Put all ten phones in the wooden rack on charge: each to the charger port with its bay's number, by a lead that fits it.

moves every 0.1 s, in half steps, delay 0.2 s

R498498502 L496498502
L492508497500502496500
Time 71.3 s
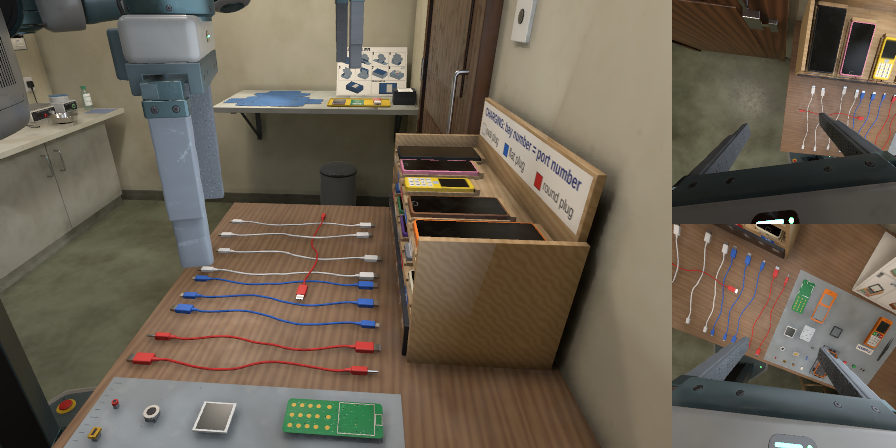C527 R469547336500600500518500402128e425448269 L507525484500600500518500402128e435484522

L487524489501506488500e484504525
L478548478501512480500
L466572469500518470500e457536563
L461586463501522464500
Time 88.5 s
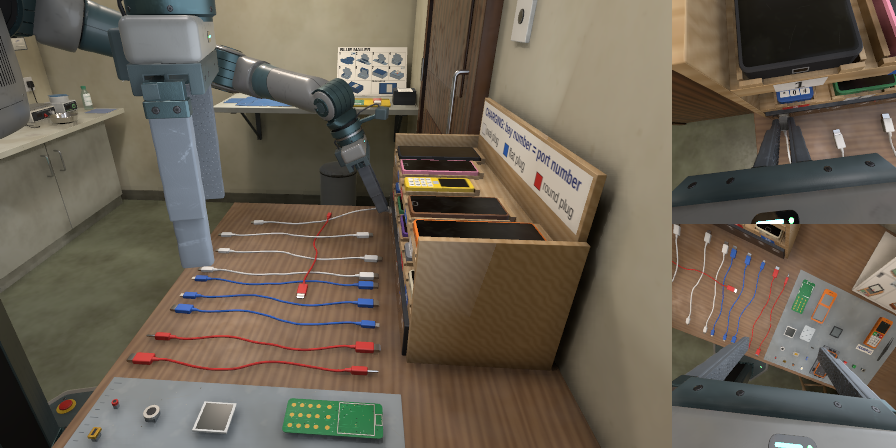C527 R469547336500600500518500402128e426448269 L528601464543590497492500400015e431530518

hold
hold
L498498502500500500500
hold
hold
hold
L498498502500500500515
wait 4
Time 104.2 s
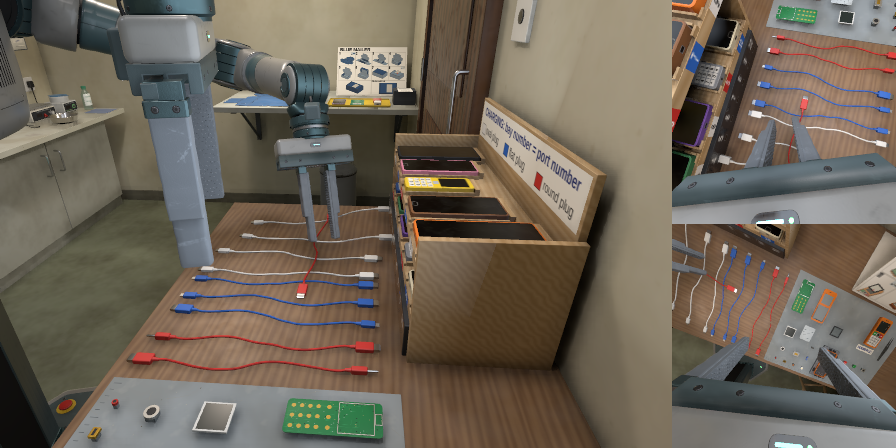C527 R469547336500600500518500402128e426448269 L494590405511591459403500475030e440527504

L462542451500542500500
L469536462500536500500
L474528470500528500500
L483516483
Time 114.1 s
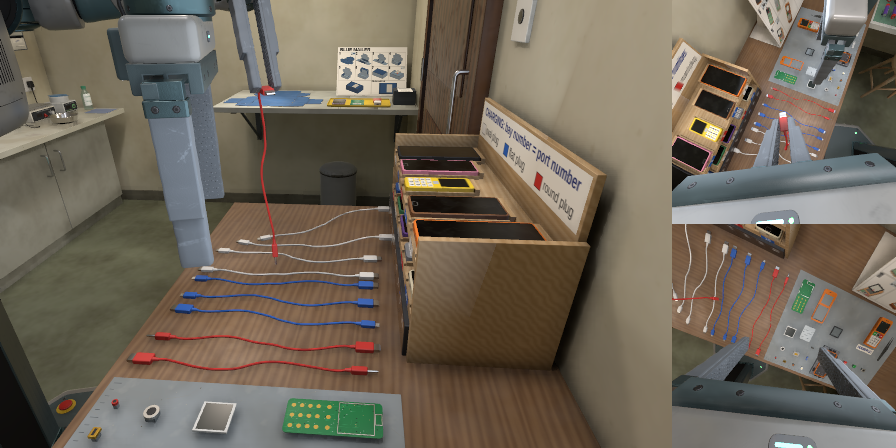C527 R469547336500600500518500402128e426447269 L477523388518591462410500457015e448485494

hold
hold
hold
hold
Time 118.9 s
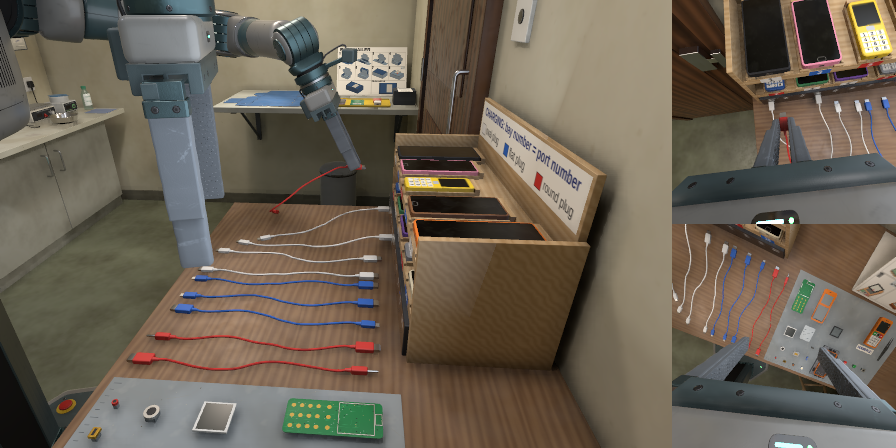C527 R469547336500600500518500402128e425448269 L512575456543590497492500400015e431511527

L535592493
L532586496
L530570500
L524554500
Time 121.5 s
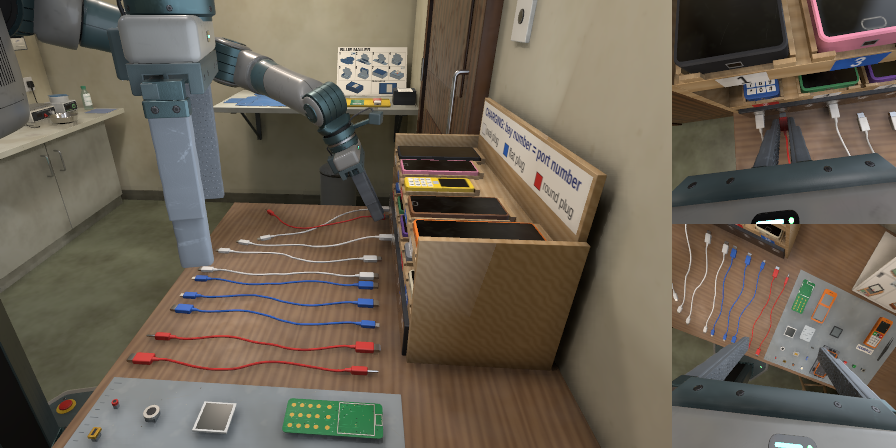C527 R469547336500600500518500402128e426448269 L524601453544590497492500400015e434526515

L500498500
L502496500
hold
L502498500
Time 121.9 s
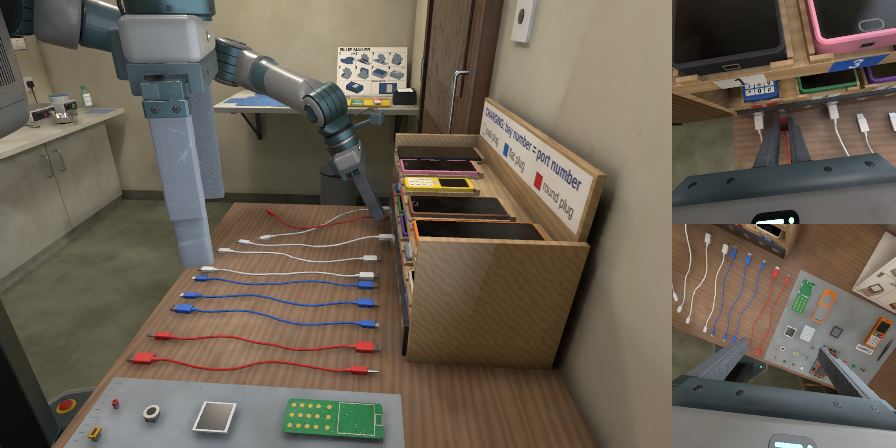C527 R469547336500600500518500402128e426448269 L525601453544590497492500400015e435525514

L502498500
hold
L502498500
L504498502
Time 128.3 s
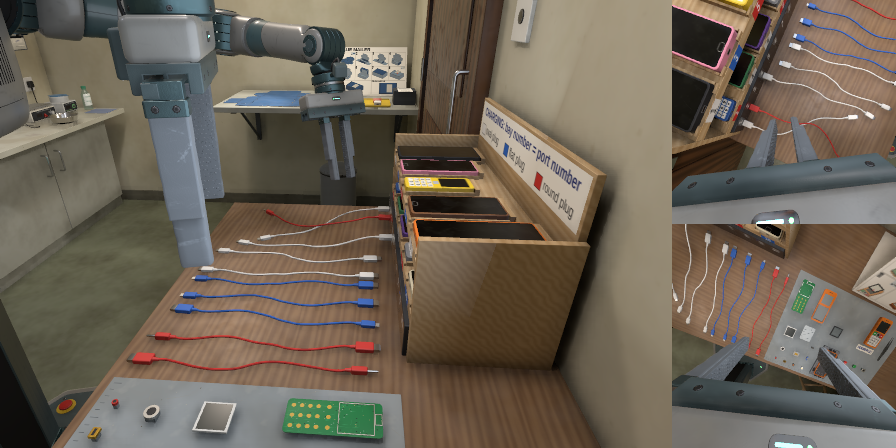C527 R469547336500600500518500402128e426447269 L503579455514595472409501459026e429509529

L461500507504556498500
L463500507504554498500
L464500505502554498500
L464500505502554498500
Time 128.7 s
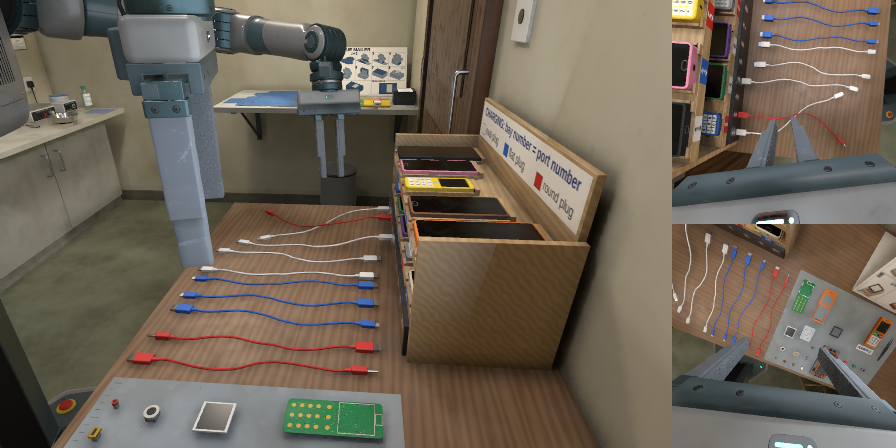C527 R469547336500600500518500402128e426447269 L497579456505596471401501488026e429509530

L464502505502554498500
L464504505504554498500e506496494
L465504505504554498500
L465506505504556498500
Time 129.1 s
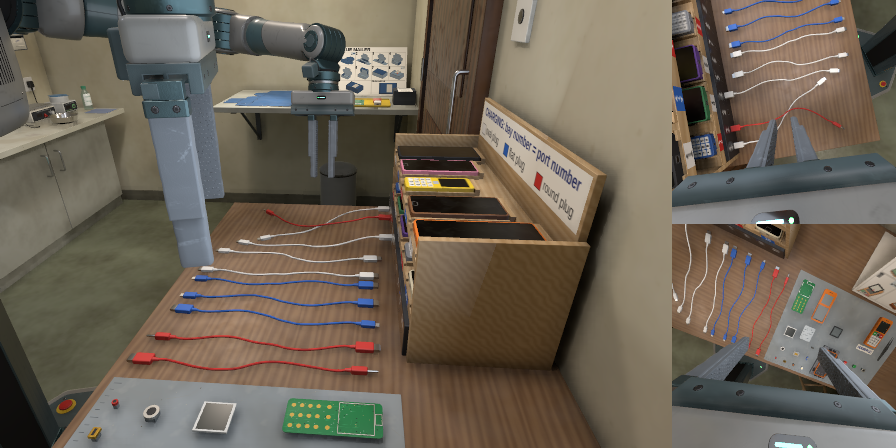C527 R469547336500600500518500402128e426447269 L492579457498596473401502517026e428509530

L464506505504556498500
L463508507502556498500
L463508507502554498500
L465508509502554498500
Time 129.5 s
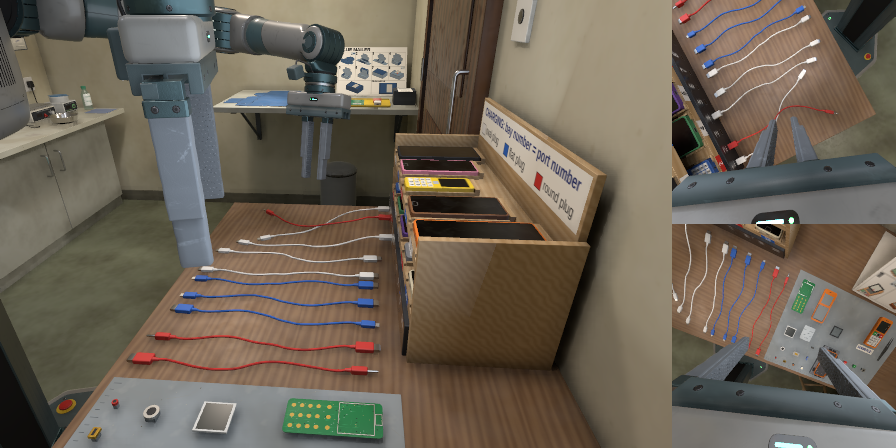C527 R469547336500600500518500402128e425448269 L487580458491597476411503545026e429508530

L467508510504554498500
L469508510504554498500e507496490
L469510510504554498500
L469510510502554498500
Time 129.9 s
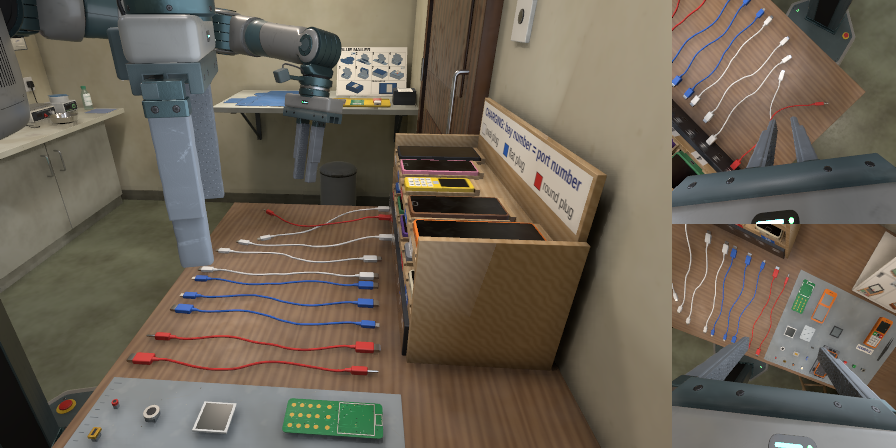C527 R469547336500600500518500402128e425448269 L482582459486597481428503569026e429509529

L469512510502554498500
L469512510502554498500
L469512510504556498500
L471510510504556498500
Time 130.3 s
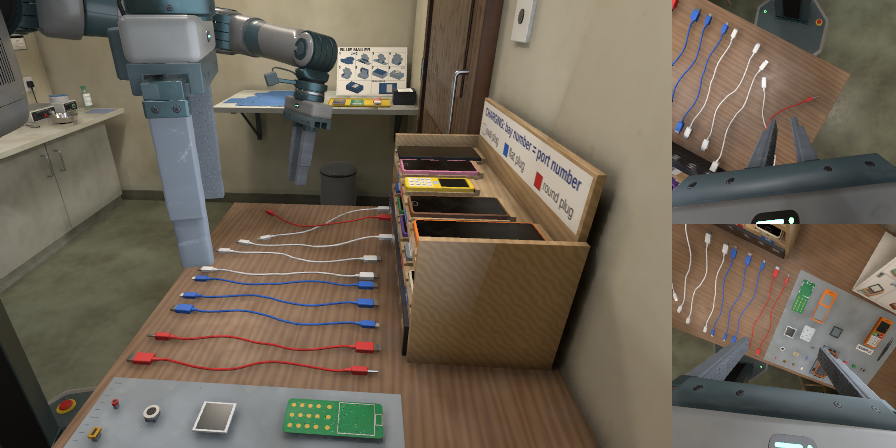C527 R469547336500600500518500402128e426447269 L477584461482598488451502587026e429509529

L473510510504554498500
L475512510502554498500e504496496
L475514512500554498500
L477518512500554498500
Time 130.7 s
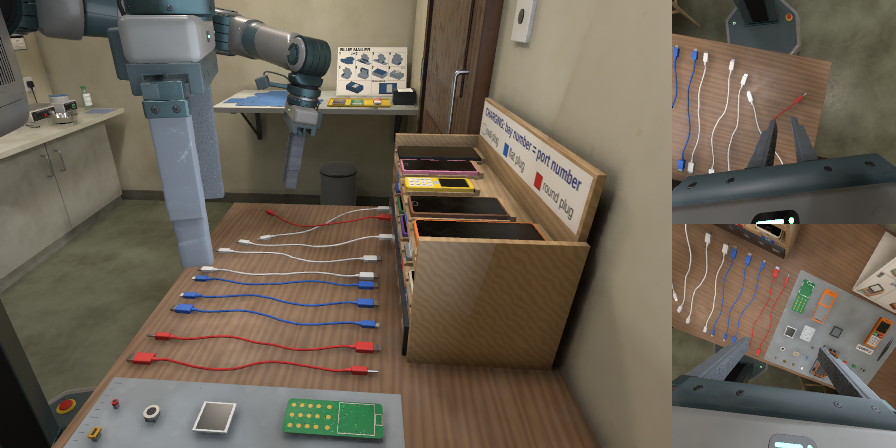C527 R469547336500600500518500402128e426447269 L473586462481598495479501598026e430509528

L477520512500554498500
L477524512500554498500
L477528512498556498500
L479530514498556498500
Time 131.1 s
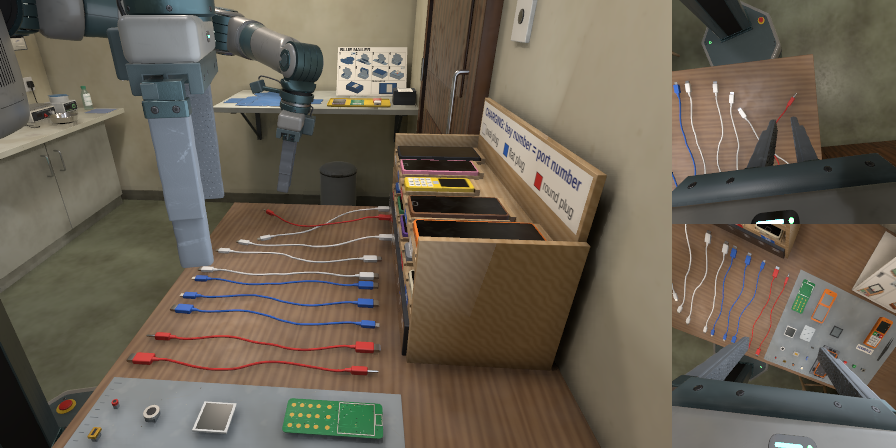C527 R469547336500600500518500402128e426448269 L470588464481598501508500600026e430509528

L479532514498554498500
L479534514500554498500
L479536514500554498500
L481536513498552498500
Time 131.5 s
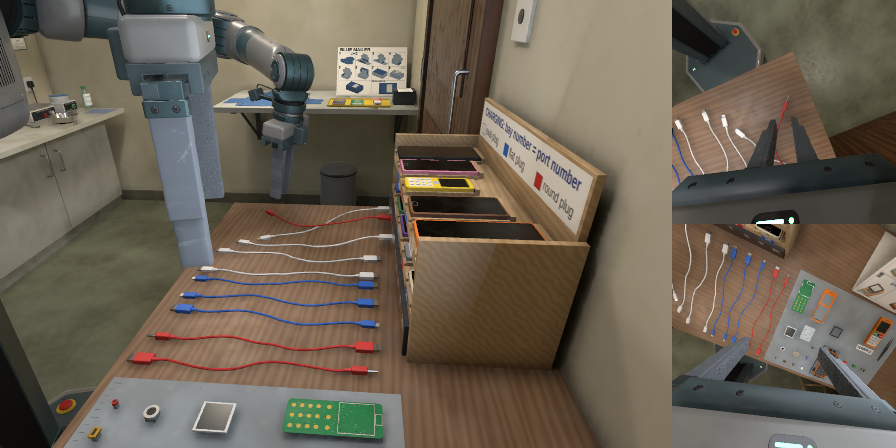C527 R469547336500600500518500402128e426448269 L467593466483598506537501593026e429511529

L483534513498546498500
L485528511498538498500e496504504
L487520509500530498500
hold
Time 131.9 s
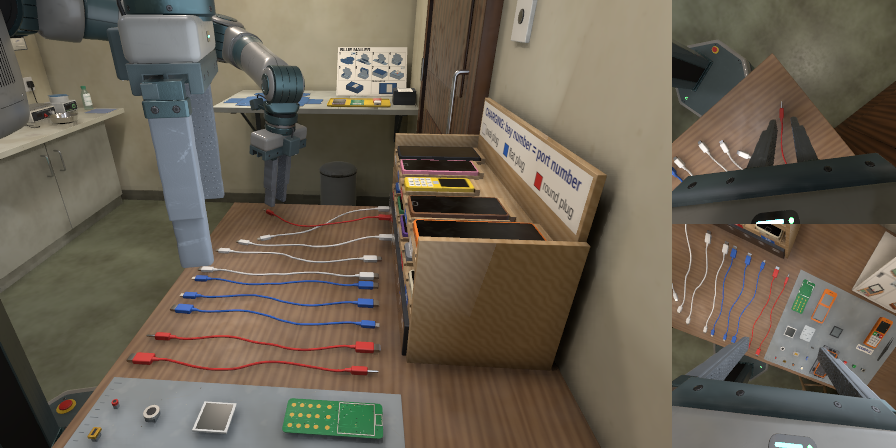C527 R469547336500600500518500402128e426448269 L464599468487599510561501579026e428513530

L496504504500510500500
hold
hold
hold
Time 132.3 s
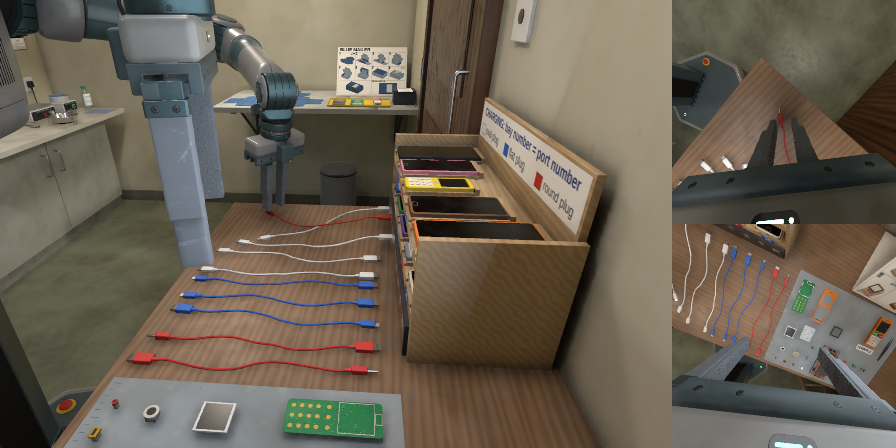C527 R469547336500600500518500402128e426448269 L463601469489599511571500570026e427513531

hold
L496500500
L494502500
L492506499
L492510499
L492512499
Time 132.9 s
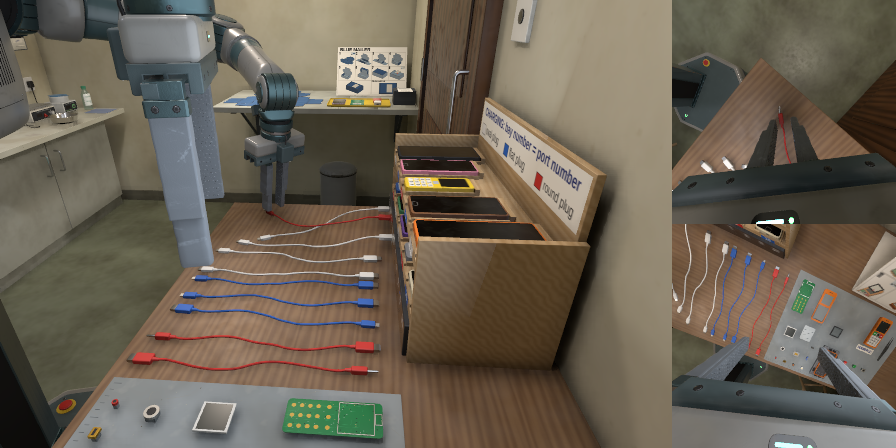C527 R469547336500600500518500402128e426448269 L463602469488599511571500570026e427513531

L492512499
L494512500
L496510500
L498510500
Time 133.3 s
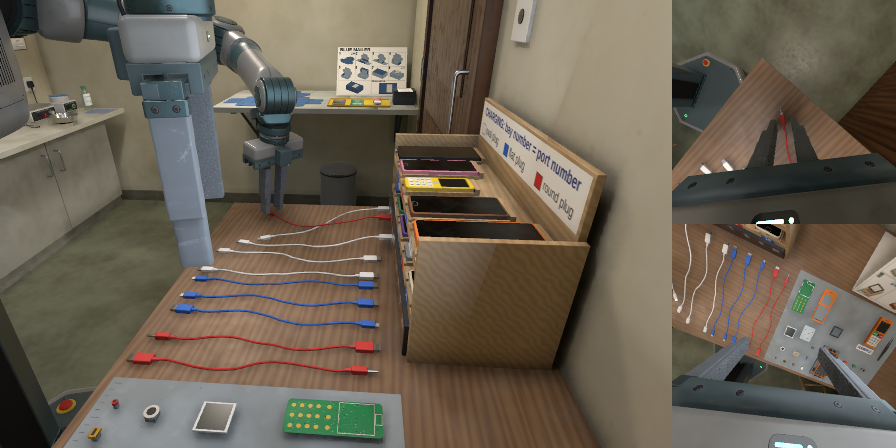C527 R469547336500600500518500402128e426448269 L462604468488599511571501570026e427514531

L498508500
L496506500
L496504500
hold
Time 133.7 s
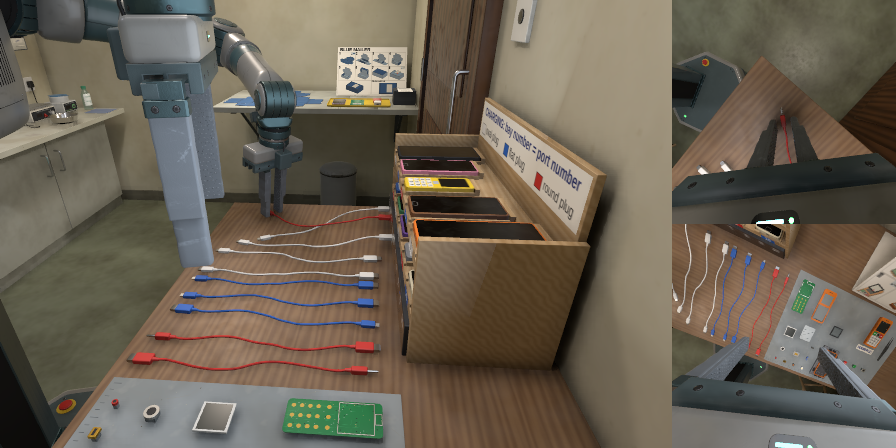C527 R469547336500600500518500402128e426448269 L462605468488599511571500570026e427515530

L498502502
hold
L498502502
hold
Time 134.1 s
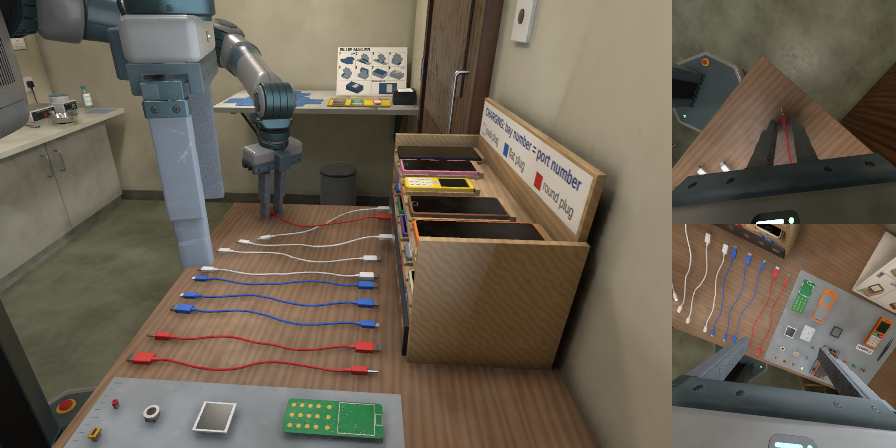C527 R469547336500600500518500402128e426448269 L461606468488599511571500570026e427516530

L498502500
hold
L498504500
L498498502
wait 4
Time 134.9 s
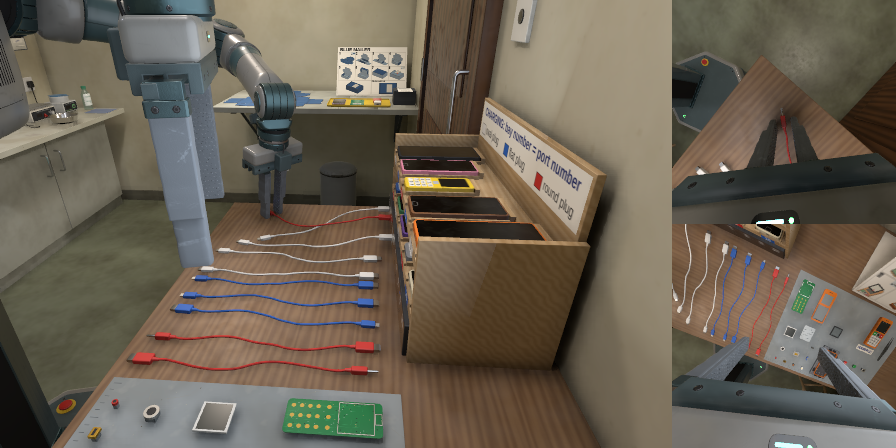C527 R469547336500600500518500402128e426448269 L462606468488599511571500570026e427516530

hold
L498498500500502500474
hold
hold
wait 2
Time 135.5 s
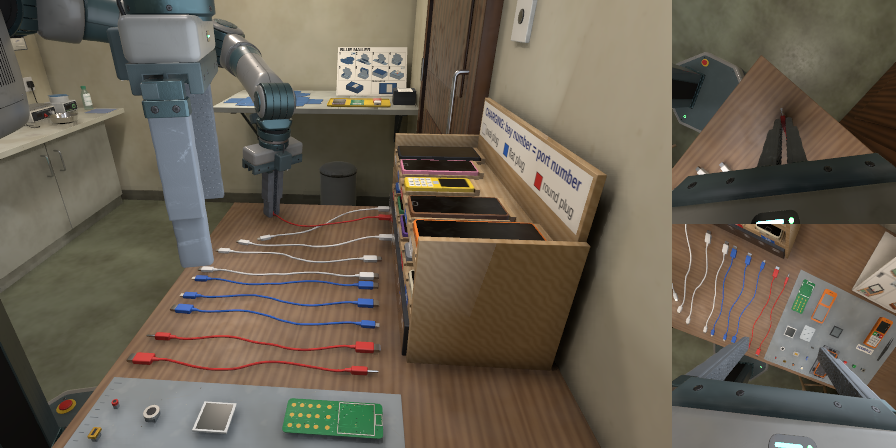C527 R469547336500600500518500402128e426448269 L462606468488599511572501570008e427516530

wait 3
L502482500500490498500
L508466499500480498500
L512454499500468500500
L514454499500460500500
L514456499500454500500
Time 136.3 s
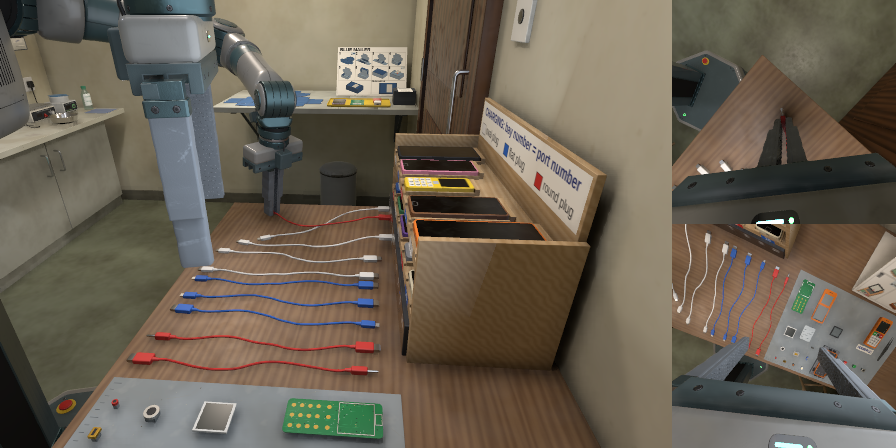C527 R469547336500600500518500402128e426448269 L462604468489599511569500572008e427515530

L516460499500450500500
L516464497500448500500
L516466497500448500500
L514470497500448498500
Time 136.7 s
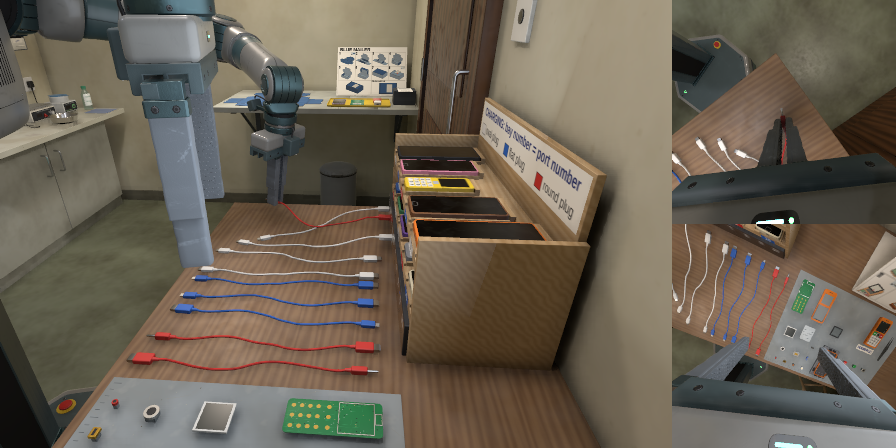C527 R469547336500600500518500402128e426448269 L464598468486599508551500586008e427513531

L514474497500446498500
L514478497500446498500
L514480497500446500500e500492502
L516480497500446500500
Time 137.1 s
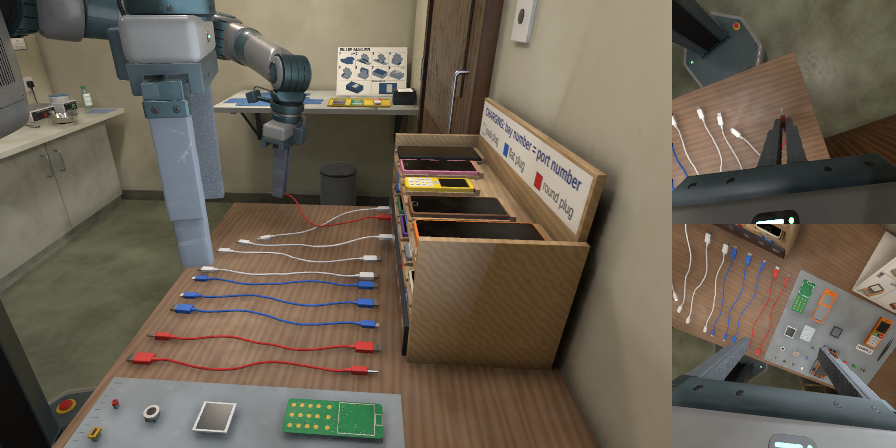C527 R469547336500600500518500402128e426448269 L467593467485599504525500597008e427511531

L518480497500446500500
L518480497500446498500
L520478498500448498500
L522476498500448498500
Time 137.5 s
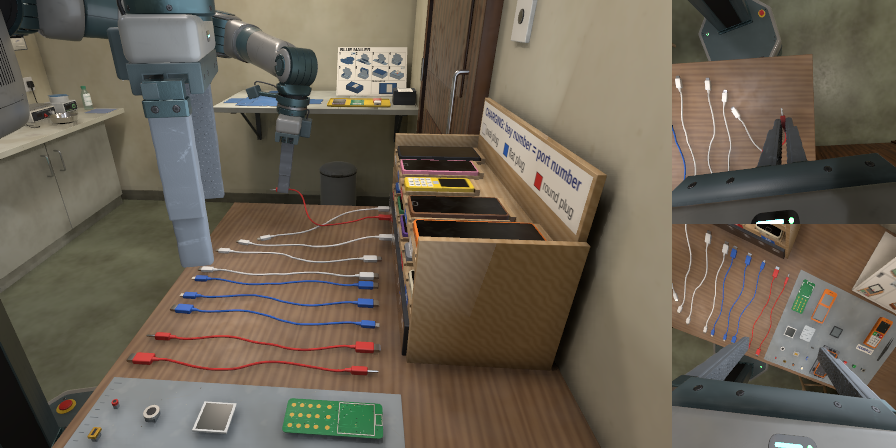C527 R469547336500600500518500402128e426448269 L470590466484599500496500600008e427510531

L526474498498448500500
L526474496498446500500
L528474496500446500500
L528476496500446500500
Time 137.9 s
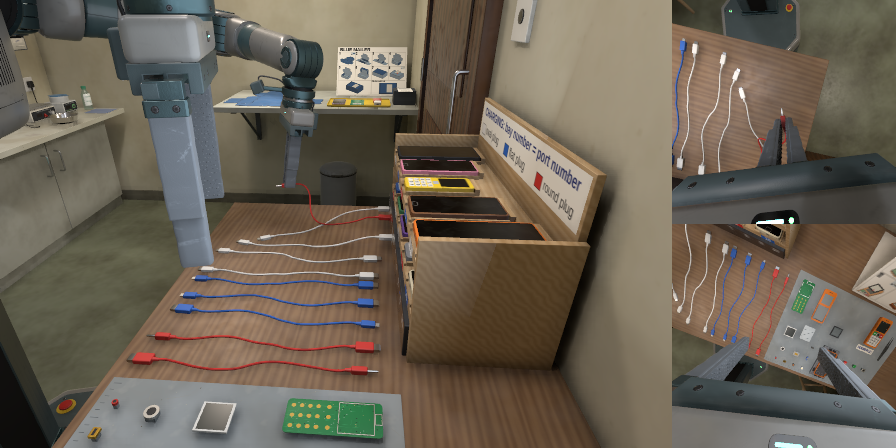C527 R469547336500600500518500402128e426448269 L473587466486599495468500595008e427510532

L531476494500446498500e509488493
L531476494500446498500
L531476494500446498500
L530480496500448500500
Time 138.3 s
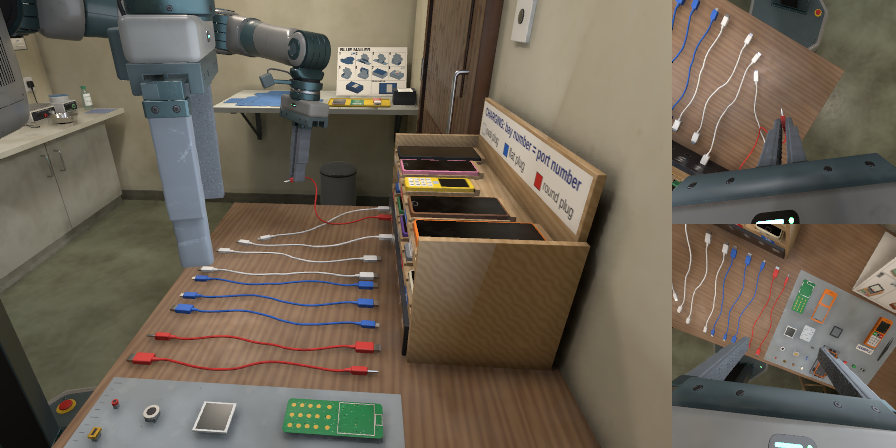C527 R469547336500600500518500402128e426448269 L478583465488599491442500581008e427509531

L530482496500448500500
L532484496500446500500
L532484496500446500500
L532486498500446498500
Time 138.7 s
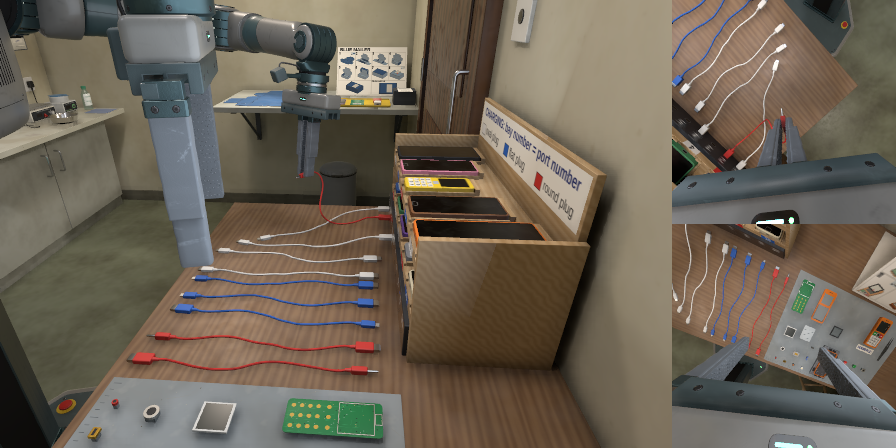C527 R469547336500600500518500402128e426448269 L483580464491599488421500562008e428507531

L532488498500446498500e509494491
L530494496500446498500
L530496496500446500500
L530500496500448500500
